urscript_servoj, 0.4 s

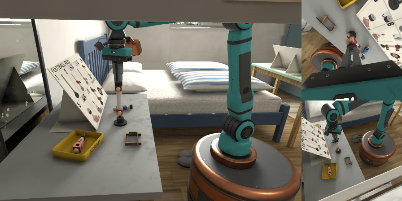R joints -25 7 90 0 82 133, 673 282 211, 0 0 -100, 95 -31 0, 8. Camera 452 1026 414, 11 -92 -37, -99 -12 2
servoj([-0.4327, 0.1283, 1.5726, -0.0007, 1.4373, 2.3152])
rq_move(235)

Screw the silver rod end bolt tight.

servoj([-0.4320, 0.1270, 1.5734, 0.0011, 1.4355, 2.9130])
rq_move(201)
